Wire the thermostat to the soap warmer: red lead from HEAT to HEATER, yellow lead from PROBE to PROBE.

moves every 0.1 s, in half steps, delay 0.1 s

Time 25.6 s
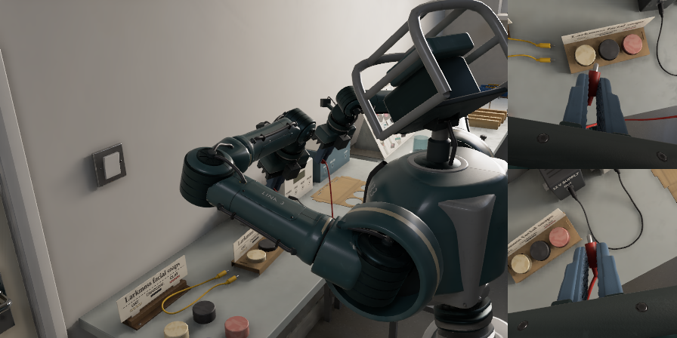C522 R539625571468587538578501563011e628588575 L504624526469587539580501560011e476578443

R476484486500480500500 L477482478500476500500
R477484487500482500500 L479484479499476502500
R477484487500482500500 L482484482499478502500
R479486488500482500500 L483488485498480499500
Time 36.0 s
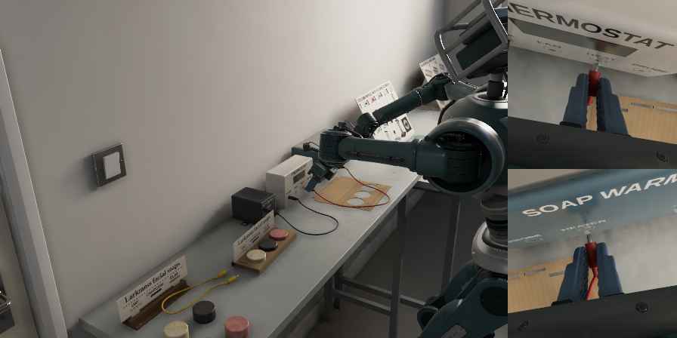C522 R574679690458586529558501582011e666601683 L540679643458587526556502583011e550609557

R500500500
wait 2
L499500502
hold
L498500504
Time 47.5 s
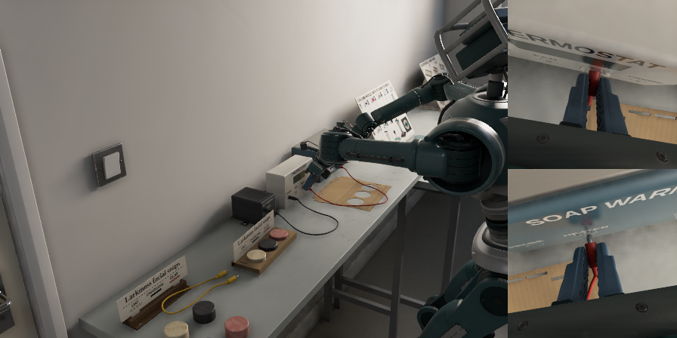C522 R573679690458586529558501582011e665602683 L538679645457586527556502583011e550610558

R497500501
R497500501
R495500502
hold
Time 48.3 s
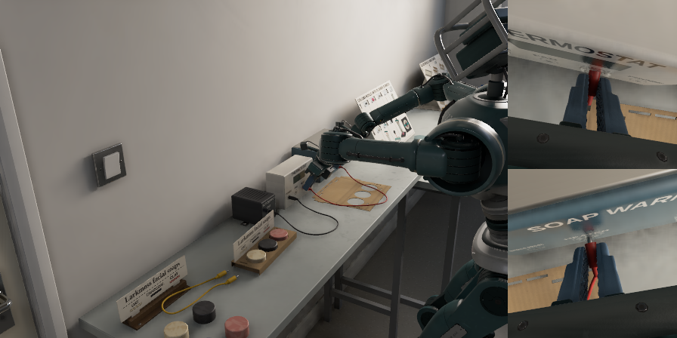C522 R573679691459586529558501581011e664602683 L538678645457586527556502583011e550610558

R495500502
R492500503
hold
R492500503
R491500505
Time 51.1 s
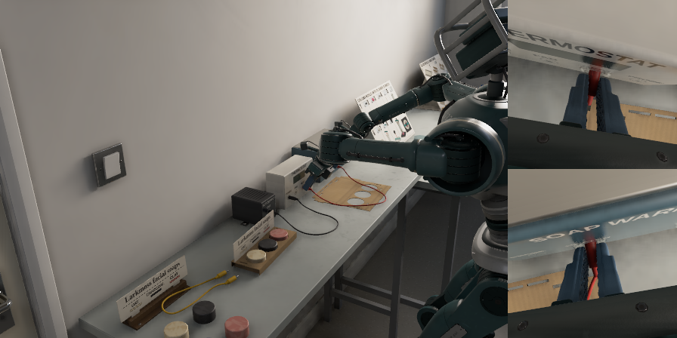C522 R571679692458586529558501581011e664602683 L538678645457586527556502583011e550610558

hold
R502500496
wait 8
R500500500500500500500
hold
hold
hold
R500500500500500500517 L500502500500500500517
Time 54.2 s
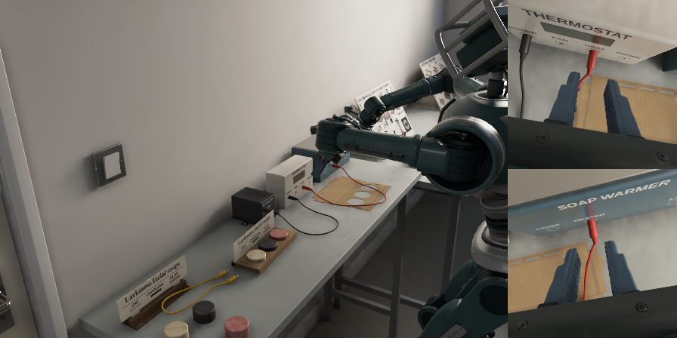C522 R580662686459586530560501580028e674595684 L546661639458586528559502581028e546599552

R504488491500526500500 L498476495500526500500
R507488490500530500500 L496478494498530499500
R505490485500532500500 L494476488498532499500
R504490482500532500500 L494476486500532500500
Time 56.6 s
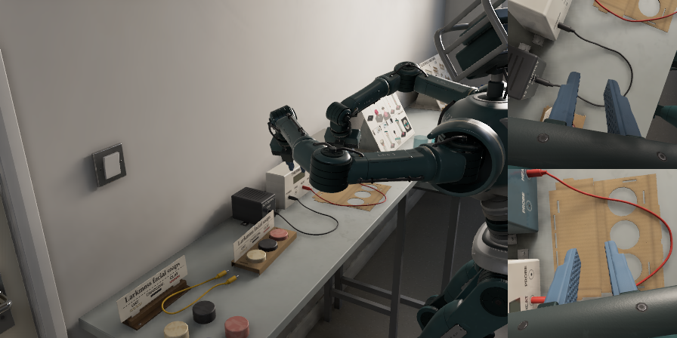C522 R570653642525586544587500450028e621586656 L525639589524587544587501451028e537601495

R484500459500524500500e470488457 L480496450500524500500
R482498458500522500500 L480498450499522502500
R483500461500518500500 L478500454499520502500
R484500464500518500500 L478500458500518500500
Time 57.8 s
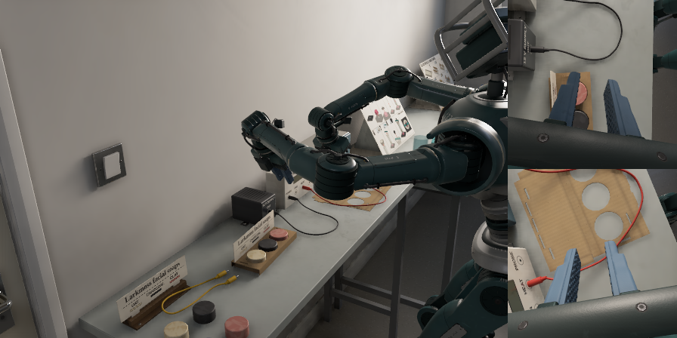C522 R564653628536586536570500429028e611586641 L517638572534587537571502430028e539602490

B500503500
B501506500
B501508500
B501511500
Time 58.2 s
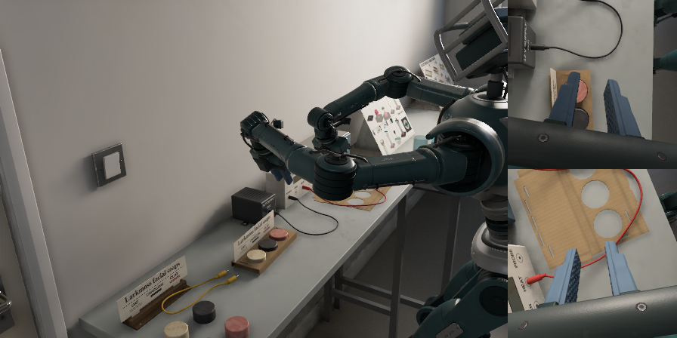C522 R562653626536586536570500429028e610586640 L515638570534587537571502430028e537602488

B501513500
B501515500
B501516500
B502518500
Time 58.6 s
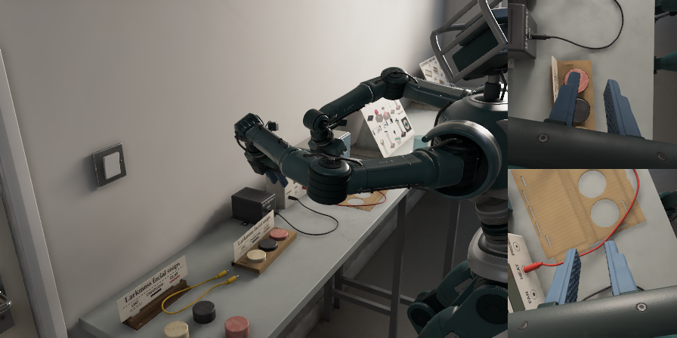C522 R558653621536586536570500429028e606586635 L511638565534587537571502430028e533602483

B502520499
B502523499
B502525500
B502526500
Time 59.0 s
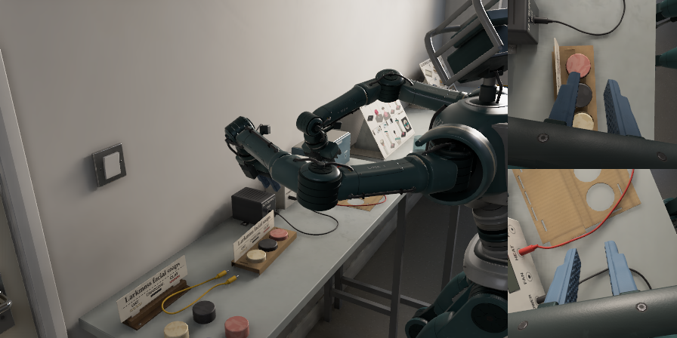C522 R552653614536586536570500429028e599586627 L505638558534587536571502430028e527602476

B502527500
B503529500
B503531500
B503533499
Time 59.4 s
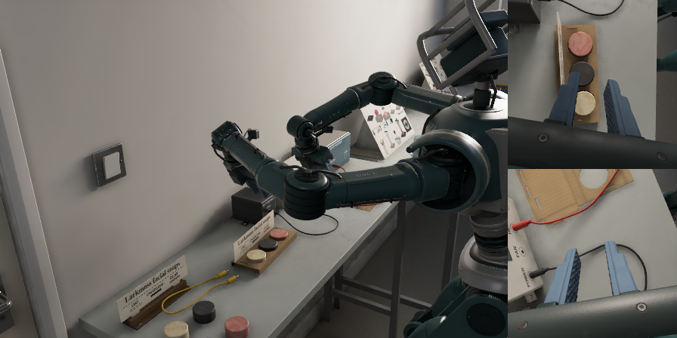C522 R544653605536586536570500429028e591586617 L497638548534587536571502430028e518601466

B503534499
L500500500 B503535500
B503535500
B503536500
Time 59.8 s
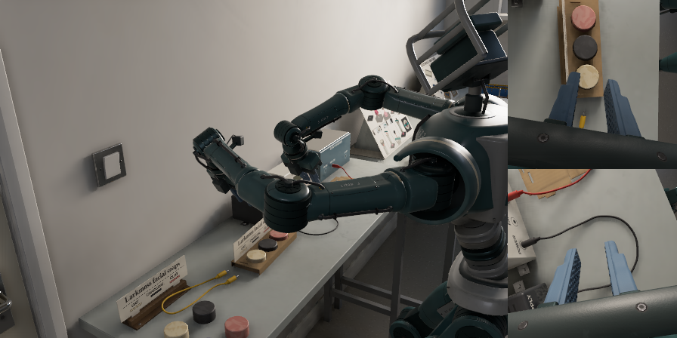C522 R533653591536586536570500429028e582586606 L486638535534587536571502429028e508602455

B503538499
B503539499
B504539500
B504539500
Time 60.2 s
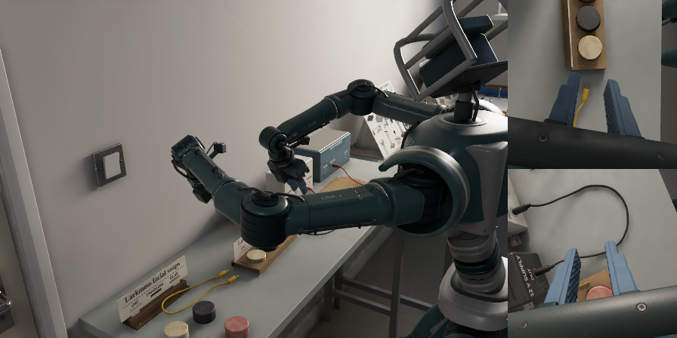C522 R522653578536586536570500429028e571586593 L474638522534587536571502429028e497602442

B504539500
B503540499
B503540499
B503540500
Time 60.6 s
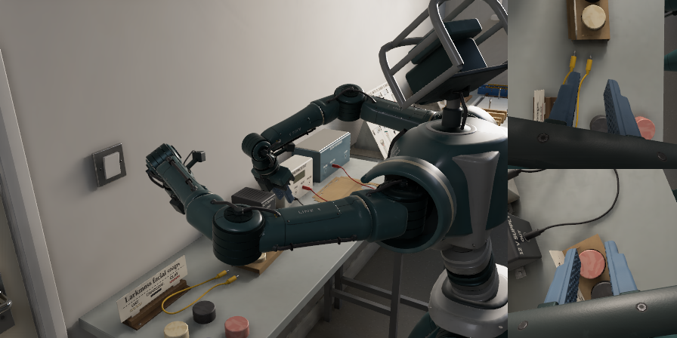C522 R511653565537586536570500428028e560586579 L463638509534587536571502429028e486602429

B504539500
B504539500
B503539499
B503539499
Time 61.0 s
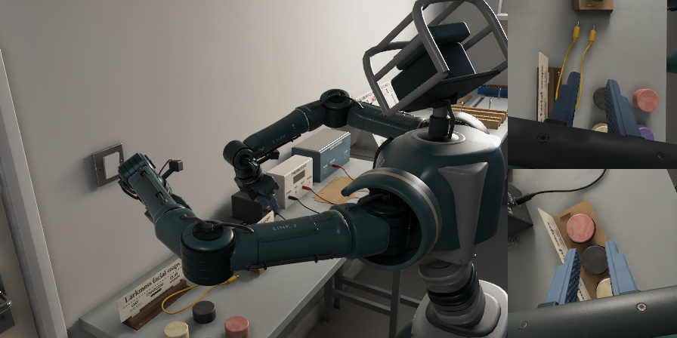C522 R501653553537586536570500428028e548586566 L453638497534587536571502429028e474602415

B503538500
B503536500
B503535500
B504535500
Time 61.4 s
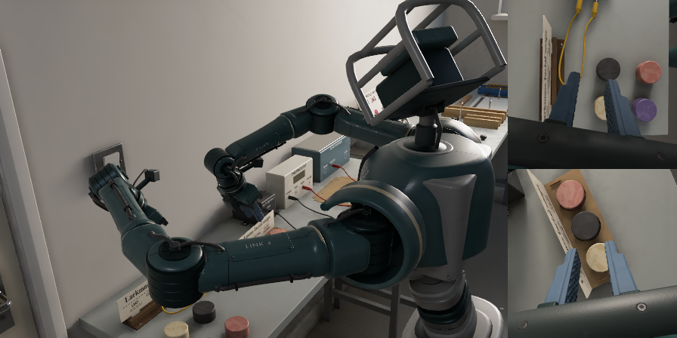C522 R489653540537586536570500428028e538586553 L442638484534587536571502429028e464602403

B503534499
B503532499
B503531500
B503530500
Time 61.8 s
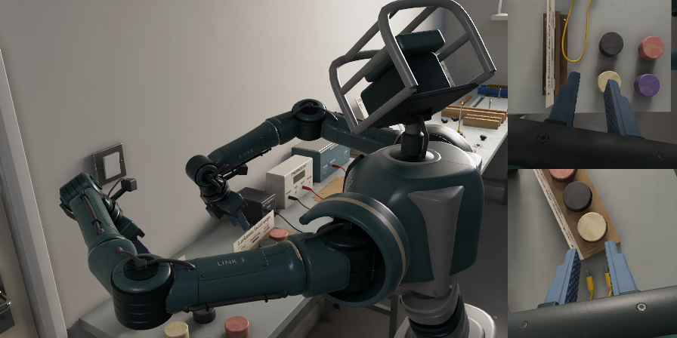C522 R481653530537586536570500428028e528586543 L433638474534587536570502429028e454602392

B502528500
B502526500
B502524500
B502523499
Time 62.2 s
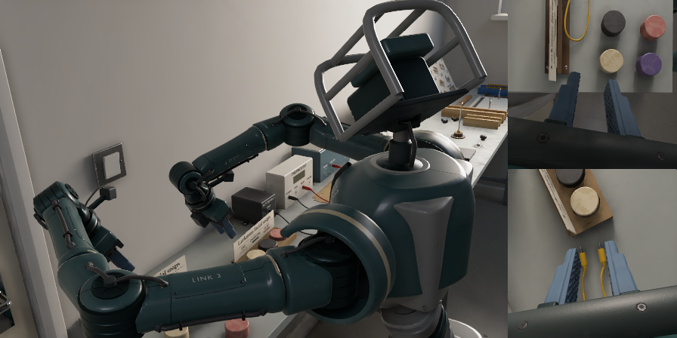C522 R473653521537586536570500428028e521586534 L426638465535587536570502429028e447602383

B502521499
B502519500
B501516500
B501514500
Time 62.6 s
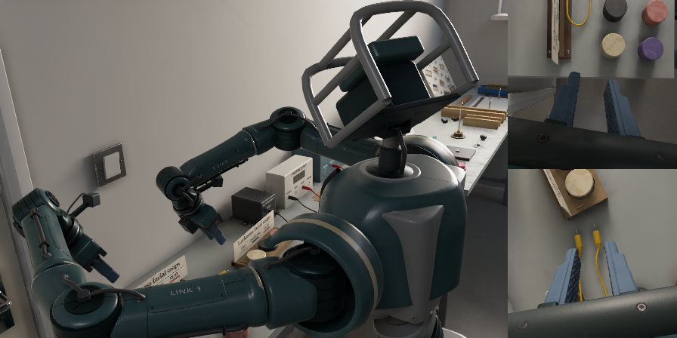C522 R467653514537586536569500428028e515586527 L420638458535587536570502429028e441602377

B501513500
B501511500
B501508500
B501505500
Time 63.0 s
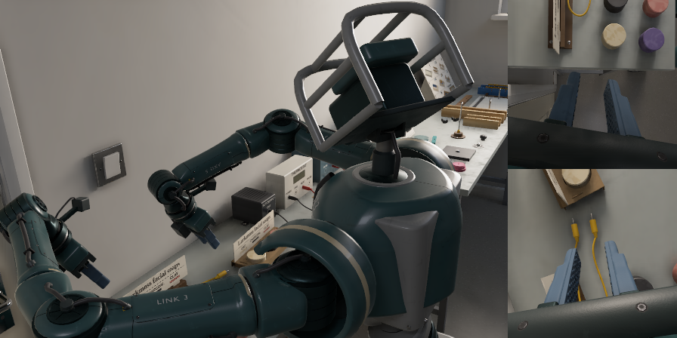C522 R464653511537586536569500428028e512586524 L417638455535587536570502429028e438602373

B500503500
hold
hold
hold
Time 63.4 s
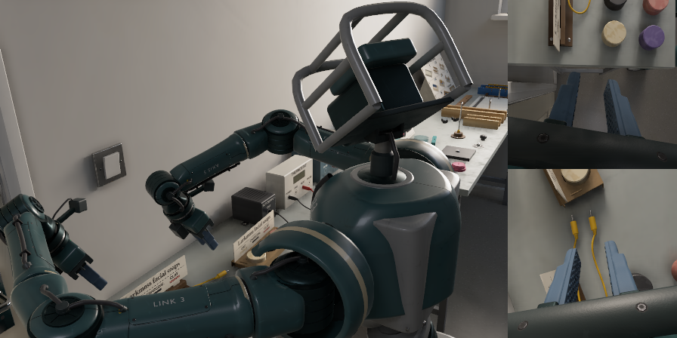C522 R464653511537586536569500428028e512586523 L417638455535587536570502429028e437602373

hold
hold
R501508503
R504518506499500502500
R505524509
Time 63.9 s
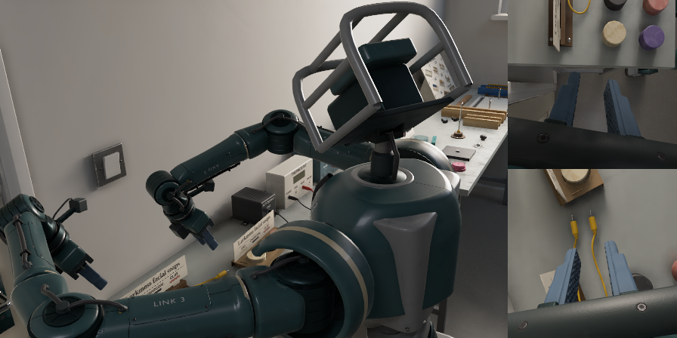C522 R464654511537586536569500428028e512587524 L417638455535587536570502429028e437602373

R506528510497500501500
R508530511496500503500
R508530511
R511532510498498504500
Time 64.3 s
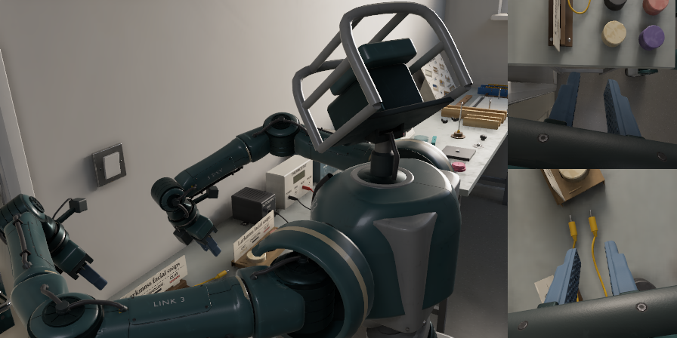C522 R466661513535587534569500428028e513589527 L417638455535587536570502429028e437602373

R510536511
R511538514496500503500
R511538514496500503500
R512538512498500504500
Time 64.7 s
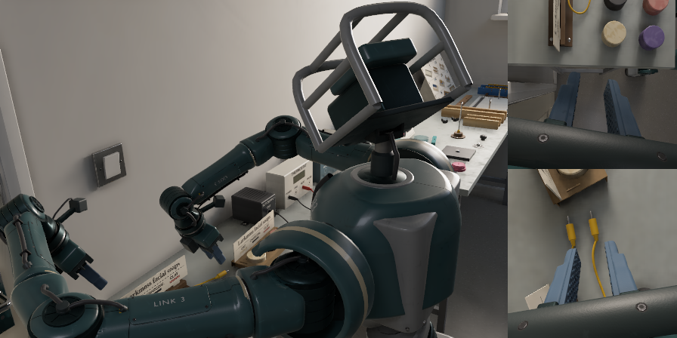C522 R469669516533589532570500429028e515593531 L417638455535587536570502429028e437602373

R512536512
R513534511497500501500
R513532511
R510528511499500502500
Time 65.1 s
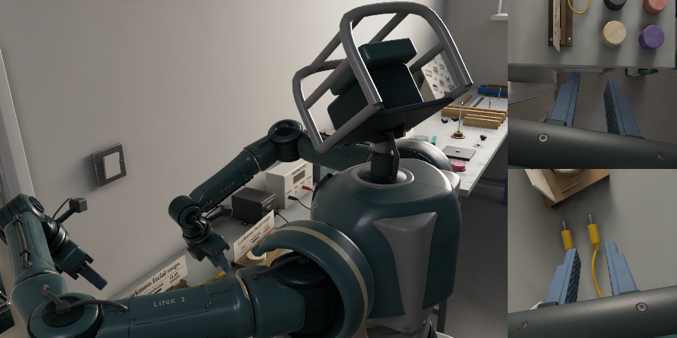C522 R471677519532590531570500429028e517596534 L417638455535587536570502429028e437602373

R508526511499500502500
R507522508
R508516506499500502500
R505510503
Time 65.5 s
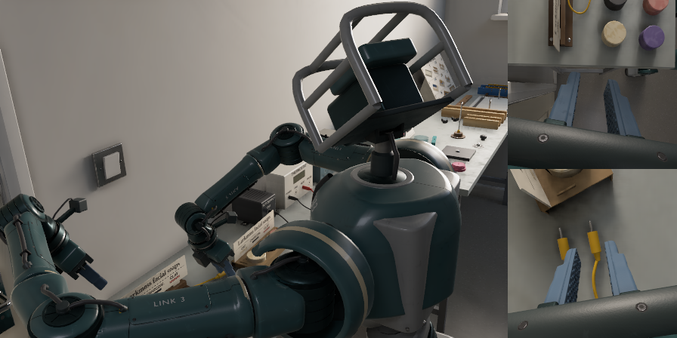C522 R473682520531590531570501429028e518598536 L417638455535587536570502429028e437602373

hold
hold
hold
R500502500
R501504503
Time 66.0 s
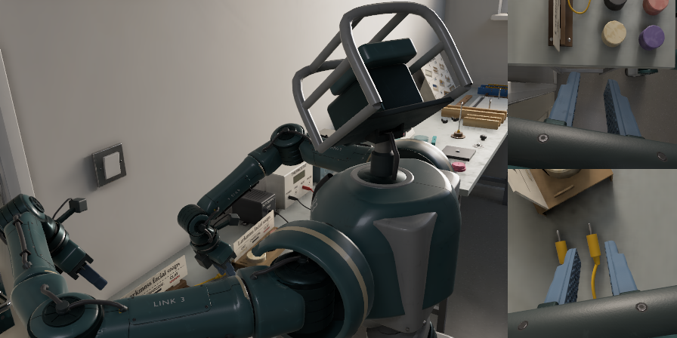C522 R473682521530590531570501428028e518599536 L417638455535587536570502429028e437602373

R503508504
R505510504
R505510504
R505508504
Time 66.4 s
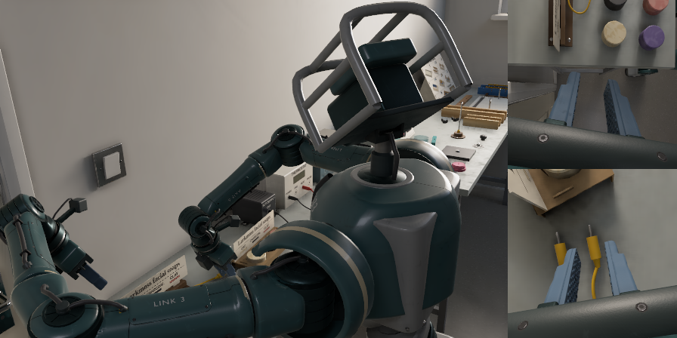C522 R474684522530590531570501428028e519600537 L417638455535587536570502429028e437602373

R504508502498500499500
R504510502
R504510502
R505510503
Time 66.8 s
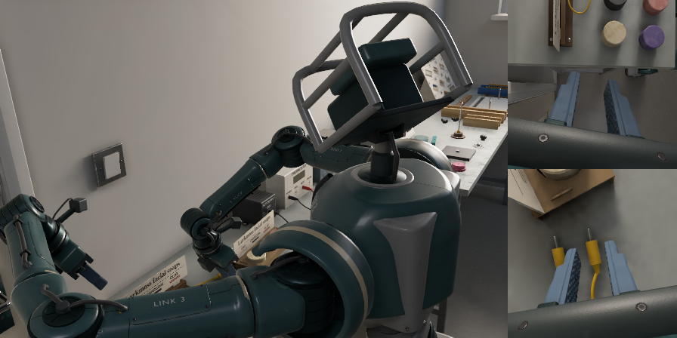C522 R475686522531590530570500428028e519601537 L417638455535587536570502429028e437602373

R504508502
R501506503
R501504503
R500500500
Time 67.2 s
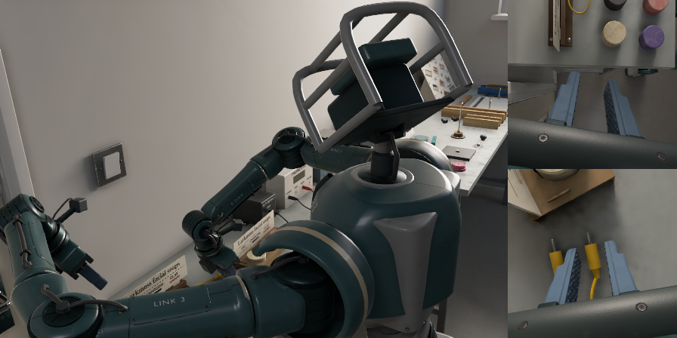C522 R475687522531590530570500429028e519601538 L417638455535587536570502429028e437601373

hold
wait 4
R500500500500500500472
hold
hold
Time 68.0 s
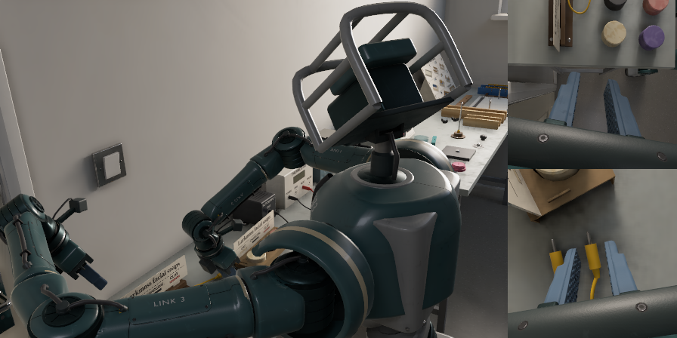C522 R475687522531590530570500428019e519601537 L417638455535587536570502429028e437602373

hold
hold
hold
hold
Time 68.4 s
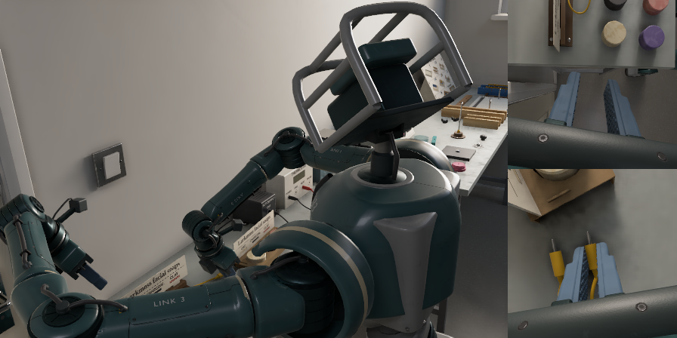C522 R475687522531590530570500428011e519601537 L417638455535587536570502429028e437602373

hold
R501492503 L501500503
R501484503 L505500504
R502480501 L505500507
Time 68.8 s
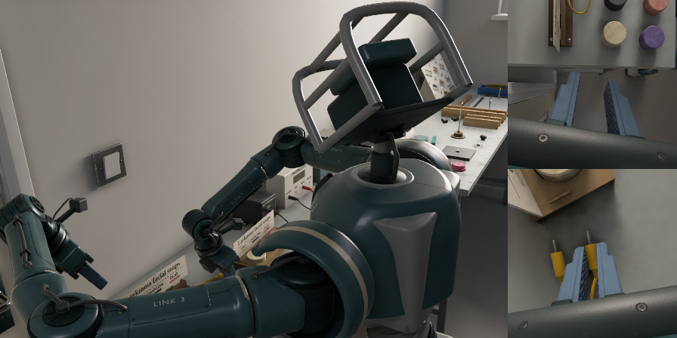C522 R476686523531590530570500429011e520600538 L417638455535587536570502429028e437602373

R503476499 L505502509499500502500
R504474500500498500500 L508502511
R505476503 L511502514
R507476503502498501500 L512502517
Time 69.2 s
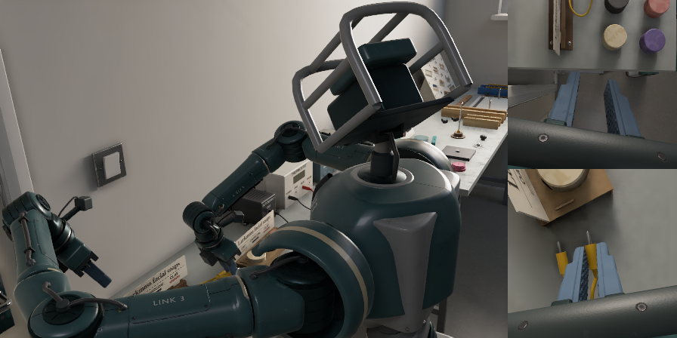C522 R477680523530590530571500429011e521597539 L419639458534587536570502429028e437602374

R507476503 L515502520497498501500
R509476504500498500500 L515502525
R511476505500496500500 L516504527499500502500
R513478506500496500500 L521506530499500502500
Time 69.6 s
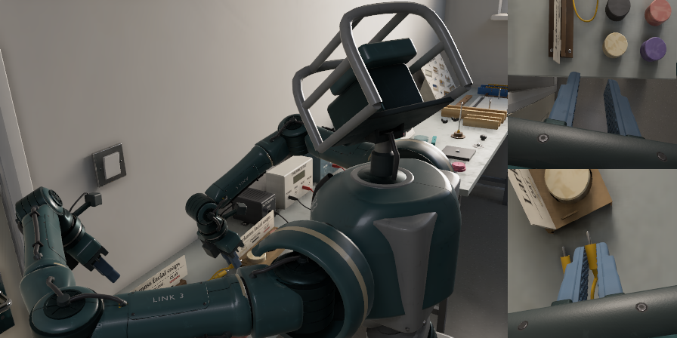C522 R479675524529590532572501431011e524593541 L422639463533588535571502429028e436602377

R516478508500496500500 L526508533
R520478510500494500500 L526510537499500502500
R525478512500494500500 L529514541e495494529
R531478515500496500500 L533518547497500501500
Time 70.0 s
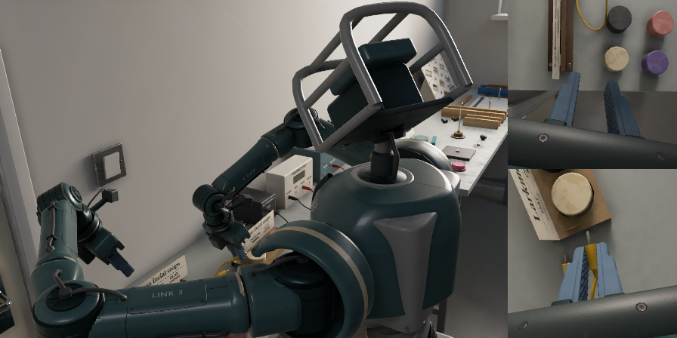C522 R484670526527590533575501434011e528589545 L429642472532589534571502429028e435602382

R534480516501496498500 L536520550496500503500
R536480517501494498500 L538524554
R541478517498494499500 L539526557499498502500
R542480518498494499500 L542528560499498502500
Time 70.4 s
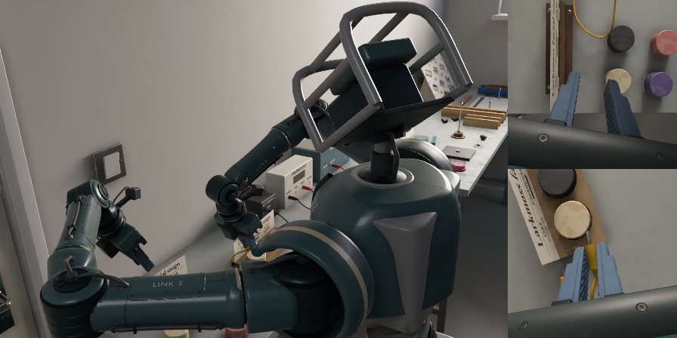C522 R491666529526590534578501437011e536585550 L436647483531590532571501430028e434603392

R544482519 L545530564499500502500
R544484519500496500500 L546530566498500504500e502504561
R546486520500494500500 L548530567
R547486523 L544530566499500502500
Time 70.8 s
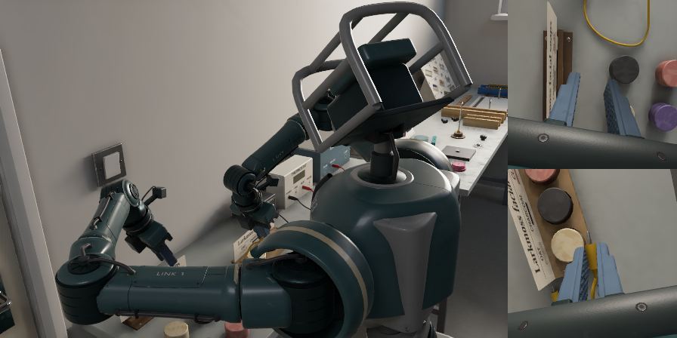C522 R502662534525591535580501440011e546582555 L448654499529591531571502430028e435605405

R545488522501496498500e548486516 L543534563
R544490519501496498500 L541532562499500502500
R545492517500496500500 L540530559e518506564
R545494517500496500500 L538528556499498502500
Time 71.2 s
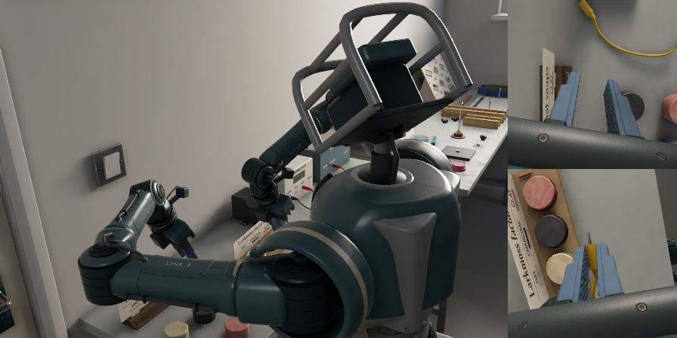C522 R511660538524590535582501443011e557581558 L456661511528591530571501429028e439607419

R541494517 L535526552
R535496515501498498500e538494509 L533524547499500502500
R529498514500498500500 L527522540
R516498508500498500500 L517512524
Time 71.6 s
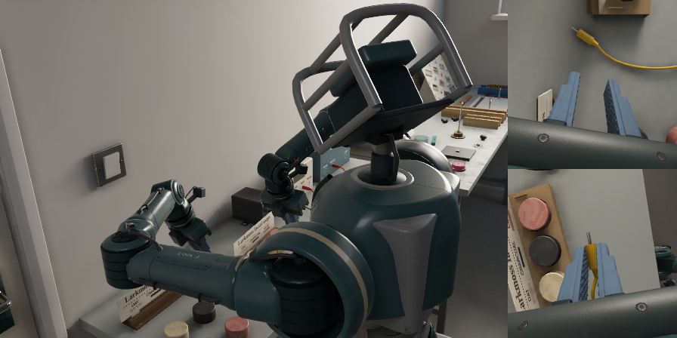C522 R519659541523591536583501444011e567580560 L463667522527592529571501430028e444609431

L505504507
hold
hold
hold
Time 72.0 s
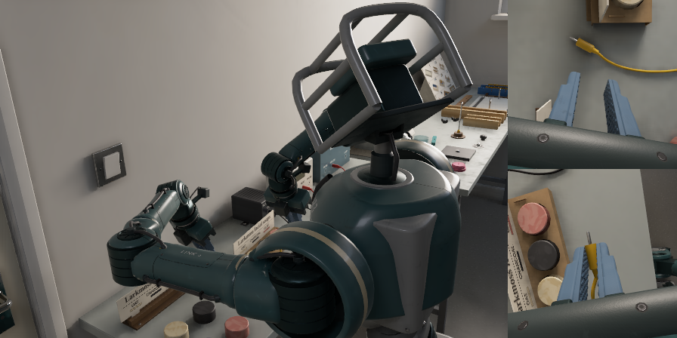C522 R519659541523590536583501445011e567580561 L463667522527592530571502430028e444610431

hold
R499500502500494500500 L501500503500492500495
R499500502500488500500 L505502504500486500500
R500498504500484500500 L506502505500482500500
R500498504500482500500 L506502505500480500505
